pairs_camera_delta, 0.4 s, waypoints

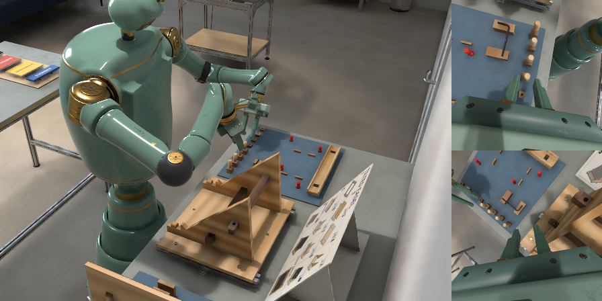R 40 -24 1512, 29 63 72, 44 58 -69, 28. L 83 -67 1790, -23 97 11, -90 -26 34, 28. Base. Camera 1037, 2 -82 -56

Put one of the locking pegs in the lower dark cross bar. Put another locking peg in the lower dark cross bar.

R: position x=-23 y=+7 z=+79 rotation rx=+2.1 ry=-19.4 rz=-19.9 | L: position x=+0 y=+0 z=+0 | base forward=+0 left=+0 turn_left=+0.0
